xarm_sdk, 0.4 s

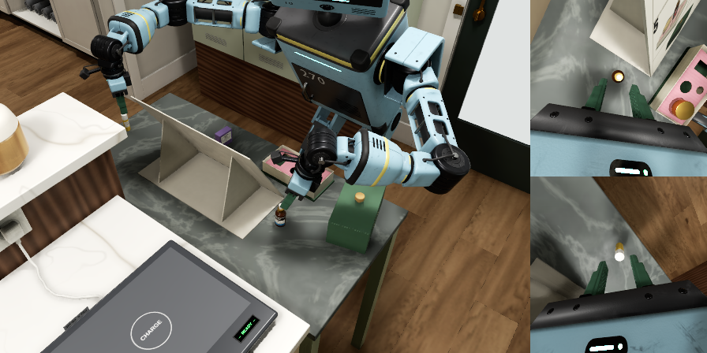R 560 -487 99, 0 0 -100, -43 -90 0, 41. L 540 186 109, 13 -33 -94, -93 -37 0, 41. Base. Camera 1226 692 1022, -54 -46 -70, -65 76 0
right.set_servo_cartesian([560.5, -487.3, 99.3, -179.9, 0.0, -25.6])
right.set_gripper_position(313)
left.set_servo_cartesian([539.6, 186.4, 109.4, -179.9, -20.8, -68.6])
left.set_gripper_position(317)
base.move(0.0, 0.0, 0.0)

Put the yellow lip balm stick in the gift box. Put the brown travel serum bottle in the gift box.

right.set_servo_cartesian([561.5, -488.6, 85.5, -179.9, 0.0, -25.6])
right.set_gripper_position(268)
left.set_servo_cartesian([541.7, 181.0, 94.6, -179.9, -20.8, -68.6])
left.set_gripper_position(272)
base.move(0.0, -0.1, 0.0)
